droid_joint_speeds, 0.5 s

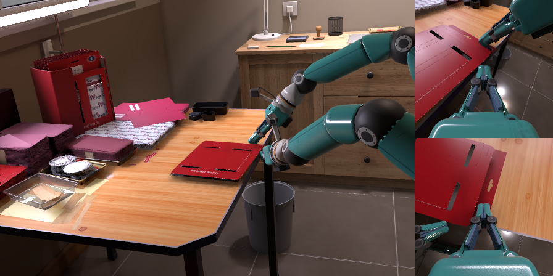R joints 15 32 82 9 26 135, 673 -341 18, 64 16 -75, 26 -97 1, 0. L joints -33 61 78 125 14 30, 621 -262 7, 52 -75 -41, -82 -57 0, 0. Torso joints 295. Camera 338 927 563, 33 -87 -37, -94 -32 -10

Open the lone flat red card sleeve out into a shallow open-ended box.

[0.00, 0.00, 0.00, 0.00, 0.00, 0.00, 1.00, 0.02, 0.04, -0.11, -0.33, -0.03, 0.33, 1.00, 0.000]
